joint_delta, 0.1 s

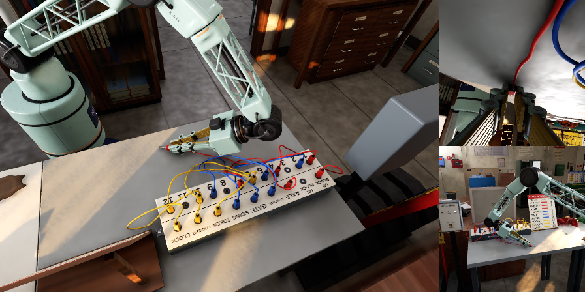R joints 42 58 83 -12 98 -8, 446 -464 27, -76 42 -50, -48 -88 0, 13. Torso joints 15. Base. Camera 365 -995 700, 26 56 -79, 93 -37 5

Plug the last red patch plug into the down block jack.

R500498499500502499487 B500500500
